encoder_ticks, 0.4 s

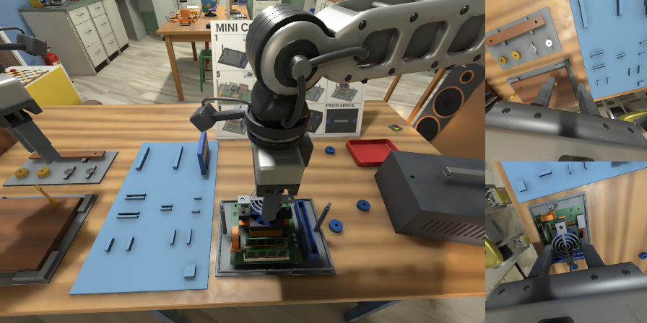R joints 109 29 -95 124 -73 85 6, 309 -64 105, -1 0 -100, 100 -7 -1, 53. L joints 120 63 -107 106 -74 96 8, 409 299 147, 0 0 -100, -57 -82 0, 44. Torso joints 380. Base. Head -6 45. Camera 121 -8 371, 71 -7 -70, -10 -100 0
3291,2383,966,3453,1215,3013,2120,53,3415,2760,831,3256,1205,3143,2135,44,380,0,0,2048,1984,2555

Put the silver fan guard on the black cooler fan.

3272,2387,948,3464,1185,2999,2124,43,3415,2760,831,3256,1204,3143,2135,44,380,0,0,2048,1984,2555
